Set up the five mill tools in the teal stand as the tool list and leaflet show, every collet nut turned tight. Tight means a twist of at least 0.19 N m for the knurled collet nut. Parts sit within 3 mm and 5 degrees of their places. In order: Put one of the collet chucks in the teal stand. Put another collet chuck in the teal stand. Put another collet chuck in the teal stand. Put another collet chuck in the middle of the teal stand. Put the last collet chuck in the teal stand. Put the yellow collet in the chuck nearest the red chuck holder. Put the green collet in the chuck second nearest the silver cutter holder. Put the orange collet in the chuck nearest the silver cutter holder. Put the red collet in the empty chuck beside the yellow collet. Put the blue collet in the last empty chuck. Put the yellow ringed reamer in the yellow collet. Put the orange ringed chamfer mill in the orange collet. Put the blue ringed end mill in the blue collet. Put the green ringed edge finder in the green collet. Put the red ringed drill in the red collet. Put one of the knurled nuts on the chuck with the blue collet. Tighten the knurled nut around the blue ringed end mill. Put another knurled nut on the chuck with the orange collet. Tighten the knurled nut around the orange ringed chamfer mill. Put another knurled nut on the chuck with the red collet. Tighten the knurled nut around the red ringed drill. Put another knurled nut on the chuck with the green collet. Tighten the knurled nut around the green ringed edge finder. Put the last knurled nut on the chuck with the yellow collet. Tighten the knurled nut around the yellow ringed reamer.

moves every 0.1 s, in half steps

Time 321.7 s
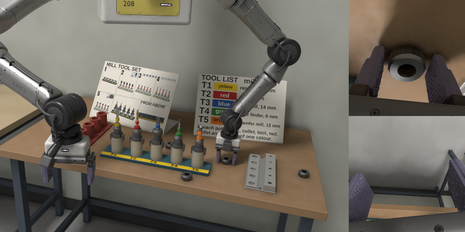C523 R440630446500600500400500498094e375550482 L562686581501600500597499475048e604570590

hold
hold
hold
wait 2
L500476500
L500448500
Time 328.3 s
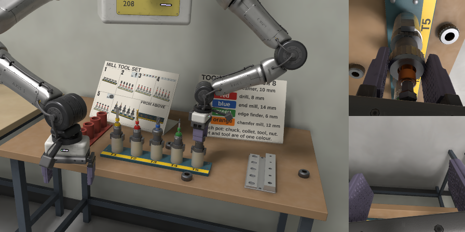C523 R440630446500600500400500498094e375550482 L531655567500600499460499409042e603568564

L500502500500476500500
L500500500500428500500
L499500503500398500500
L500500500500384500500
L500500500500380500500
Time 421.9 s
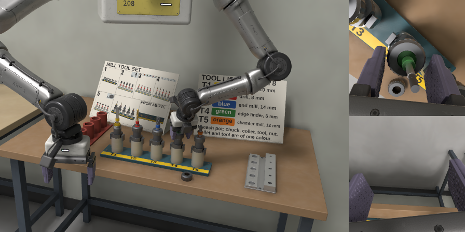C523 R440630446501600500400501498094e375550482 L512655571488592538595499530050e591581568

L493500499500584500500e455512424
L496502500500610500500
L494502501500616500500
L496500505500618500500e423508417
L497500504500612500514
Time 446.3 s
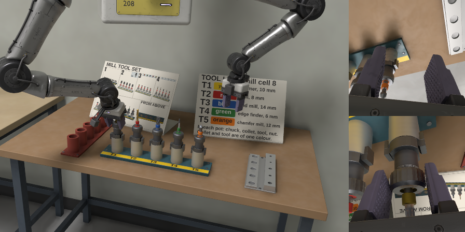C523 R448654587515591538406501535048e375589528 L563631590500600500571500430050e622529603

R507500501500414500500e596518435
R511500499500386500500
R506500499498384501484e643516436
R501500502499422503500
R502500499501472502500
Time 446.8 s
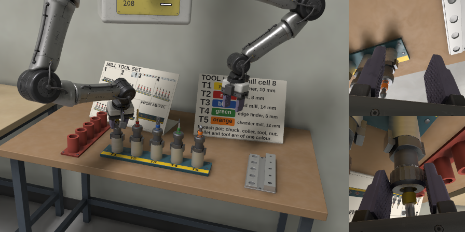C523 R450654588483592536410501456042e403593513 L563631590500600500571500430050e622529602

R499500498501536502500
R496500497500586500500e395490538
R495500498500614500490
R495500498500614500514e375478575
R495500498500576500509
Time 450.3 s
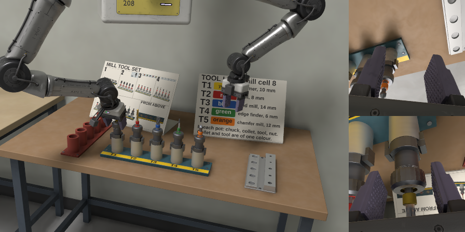C523 R448654587516591538407500538056e375588528 L563631590500600500571500430050e622529602

hold
hold
hold
R503500501500454500500e549512461
R505500502500408500500
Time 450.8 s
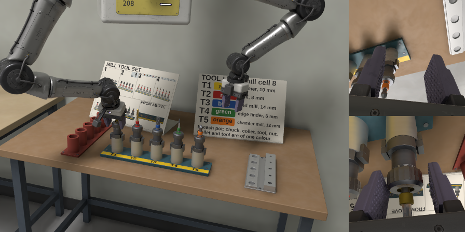C523 R448654588507591540401500517050e378589526 L563631590500600500571500430050e622529602

R511500496499382498500e639522420
R507498501500384500484e643516436
R502500499499422503500
R500500500499472503500
R494500501501536502500
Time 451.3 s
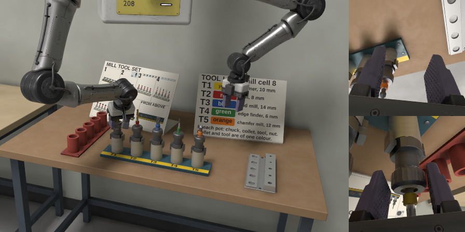C523 R450654587482592536411500454047e404593513 L564631590500600500571500430050e622529603

R495500498502586499500e394488536
R493500499502614499500
R494500501500614500509e373478576
R496500500500578500500
R498500501500526500500
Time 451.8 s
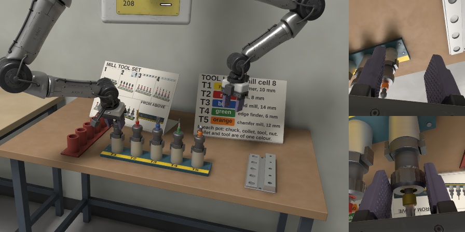C523 R448654587515591538407501536047e376589527 L563631590500600500571500430050e622529602

R503500501500462500500
R509500500500412500500e599520431
R511500499500386500500e637522421
R506498499499386503484e643516436
R501498502499422503500
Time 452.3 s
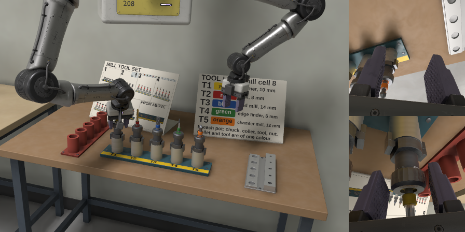C523 R450654587484592537409501459050e399592514 L563631590500600500571500430050e622529603

R500500500501472502500
R496500500501536502500
R495500498500586500500e395490538
R493500499500612500500
R494500501500612500508e373478576
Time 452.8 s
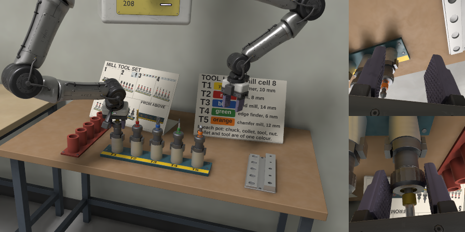C523 R449654587506591540401501513042e386591520 L563631590500600500571500430050e622529603

R496500500500576500500
R498500501500528500500
R503500501501464502500
R506500499501414502500e599520431
R511500499500386500500
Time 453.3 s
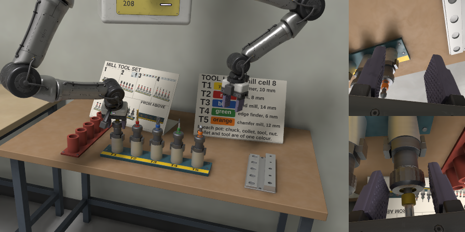C523 R449654587499592540400501497051e384591521 L563631590500600500571500430050e622529603

R509500500500384500484e645516435
R503498501501422502500e603506463
R499500498499472503500
R493500499501536502500
R494500501500586500500e394492539
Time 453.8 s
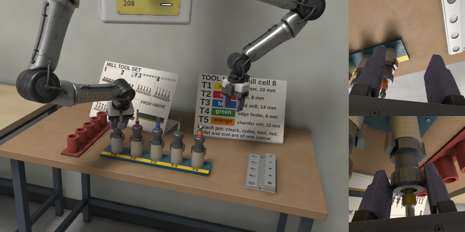C523 R450654587489591539404501472041e400592514 L563631590500600500571500430050e622529602

R492500502500614500500
R492500502500614500509e372480579
R495500503500576500500
R499500503500526500500
R504500503501464502500
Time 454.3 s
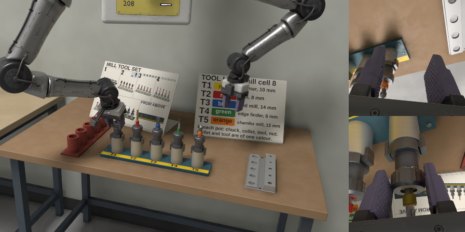C523 R448654587513592538405501532043e376589527 L563631590500600500571500430050e622529603

R505500502501414502500e598518434
R511500499500386500500
R508500498500386500484e643514436
R503500501501422502500
R500500500501472502500
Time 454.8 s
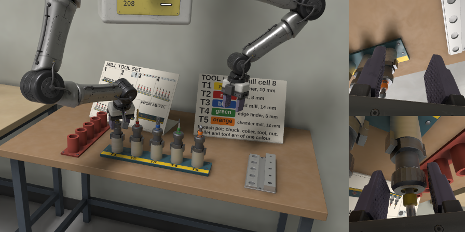C523 R450654587483592536410501456049e404592513 L564631590500600500571500430050e622529603

R496500500501536502500
R494500501500586500500e394490539
R494500501500614500500
R494500501500614500508e371480577
R496500500500578500500
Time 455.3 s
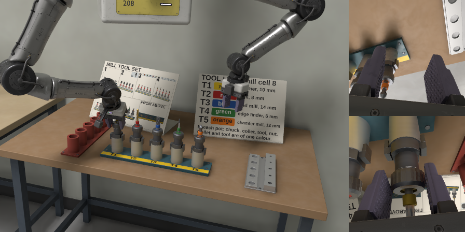C523 R448654587513592538405501530042e380590524 L563631590500600500571500430050e622529602

R498500501500526500500
R503500501501462502500
R507500501500414500500e599518431
R511500499500388500500
R507500501501386502484e643514436
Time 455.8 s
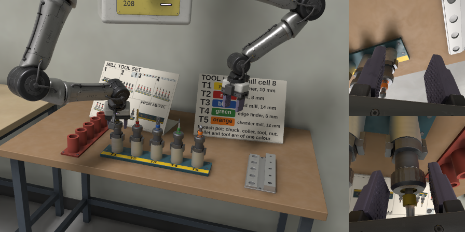C523 R449654587491592539403501476050e392592517 L563631590500600500571500430050e622529603

R503498501501420502500
R502498499500472500500
R495500498501536502500
R496500500501586502500e395492538
R494500501500614500500
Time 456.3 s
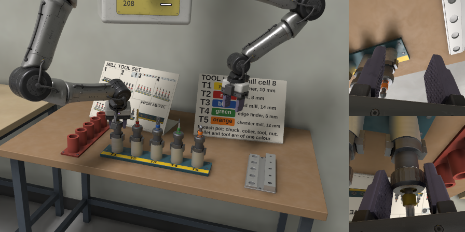C523 R449654587497591540400501492041e394592516 L563631590500600500571500430050e622529603

R494500501500614500509e373480576
R496500500500576500500
R498500501501526502500
R504500500500464500500
R507500501500414500500e598518434
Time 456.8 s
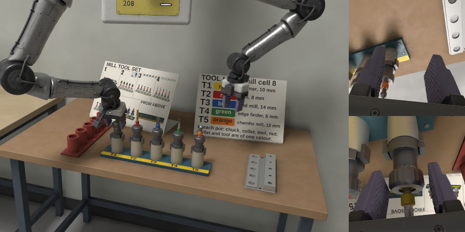C523 R448654588508591540402501517050e379589525 L563631590500600500571500430050e622529603

R511500499500386500500
R508500498498384501484e647514436
R503500501499420503500
R500500500501472502500
R495500498501536502500
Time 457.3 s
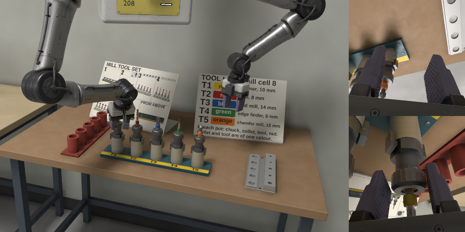C523 R450655587482592536411500454046e405592512 L564631590500600500571500430050e622529602

R493500499500586500500e391492538
R494500501500612500500
R494500501500614500507e371480577
R495500503500578500500
R498500501500534500500
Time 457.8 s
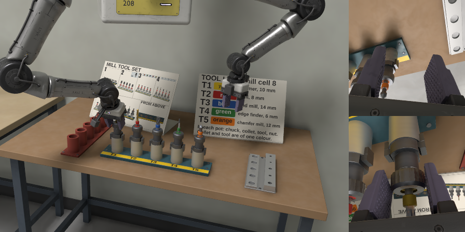C523 R448655587515592537407501536042e377589526 L563631590500600500571500430050e622529602

R500500500500508500500
R500500500500502500500
hold
hold
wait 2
R504500500500454500500e551512460
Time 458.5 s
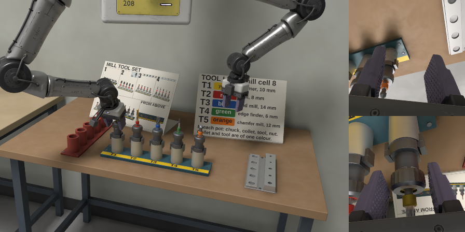C523 R448655587515592537407500537050e376589527 L563631590500600500571500430050e622529602

R507500501500408500500
R512500498500382500500e640520419
R505498502501386502485e645514435
R502500499501422502500
R499500498501472502500
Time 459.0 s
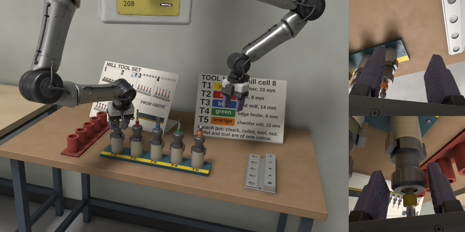C523 R450655587483592536410501456050e404592512 L564631590500600500571500430050e622529603

R494500501501536502500
R494500501500586500500e392490540
R491500500499614498500
R493500499499614498500e368478576
R496500500500576500508
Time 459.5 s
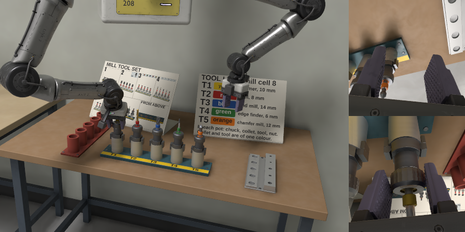C523 R449655587510591539403500523042e380590524 L563631590500600500571500430050e622529602

R497500499500526500500
R502500499500464500500
R506500499500414500500e596518435
R512500498500386500500
R509498500500386500484e646514437
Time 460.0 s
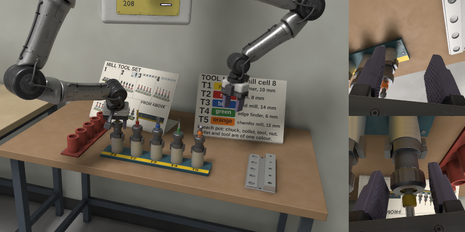C523 R449655587495591540401501486050e392592516 L563631590500600500571500430050e622529603

R503498501500422500500
R499500498498472501500
R494500501499536503500
R494500501500586500500e394492539
R494500501502614499500
